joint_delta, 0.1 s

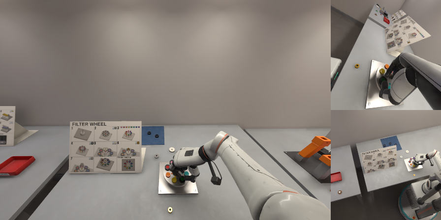R joints 15 -25 139 19 77 -120, 363 59 67, 0 0 -100, 41 91 0, 4, tips 25 47 155, 26 83 157, 9 62 105, -14 57 93, -30 55 85. Torso joints 384. Base. Camera 31 154 629, 88 -2 -47, -3 -100 0

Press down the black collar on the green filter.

R498502503502495499496t500504500i501494500m500501500r499500501l500500500 B500500500
